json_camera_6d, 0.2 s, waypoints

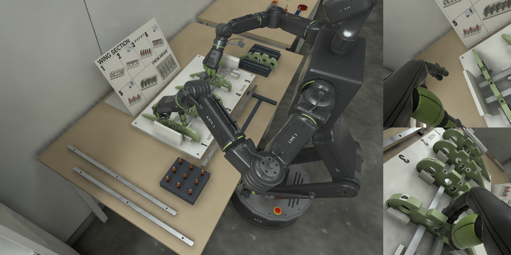R 110 -260 1262, -3 62 78, -50 67 -55, 7, tips 15 35 124, 23 56 126, 6 56 125, -10 43 56, -22 42 51. L -75 -35 922, -1 61 79, 90 35 -25, 94, tips 15 8 124, 24 -101 125, 7 -101 125, -10 -40 66, -21 -39 60. Base. Camera 884, 0 -62 -78
{"right": {"position": [0.110, -0.260, 1.262], "rotation": [0.867, 0.405, -0.292, -0.498, 0.671, -0.549], "gripper": 0.007, "thumb": [0.015, 0.035, 0.124], "index": [0.023, 0.056, 0.126], "middle": [0.006, 0.056, 0.125], "ring": [-0.010, 0.043, 0.056], "little": [-0.022, 0.042, 0.051]}, "left": {"position": [-0.075, -0.035, 0.922], "rotation": [0.429, -0.709, 0.559, 0.903, 0.347, -0.253], "gripper": 0.094, "thumb": [0.015, 0.008, 0.124], "index": [0.024, -0.101, 0.125], "middle": [0.007, -0.101, 0.125], "ring": [-0.010, -0.040, 0.066], "little": [-0.021, -0.039, 0.060]}, "base": [0.000, 0.000, 0.000]}

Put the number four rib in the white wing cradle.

{"right": {"position": [0.110, -0.259, 1.263], "rotation": [0.867, 0.405, -0.292, -0.498, 0.672, -0.548], "gripper": 0.000, "thumb": [0.014, 0.035, 0.124], "index": [0.023, 0.055, 0.126], "middle": [0.006, 0.055, 0.125], "ring": [-0.010, 0.044, 0.056], "little": [-0.022, 0.042, 0.051]}, "left": {"position": [-0.076, -0.035, 0.922], "rotation": [0.429, -0.709, 0.560, 0.903, 0.347, -0.254], "gripper": 0.093, "thumb": [0.015, 0.008, 0.124], "index": [0.024, -0.101, 0.125], "middle": [0.007, -0.101, 0.125], "ring": [-0.010, -0.041, 0.065], "little": [-0.021, -0.039, 0.060]}, "base": [0.000, 0.000, 0.000]}
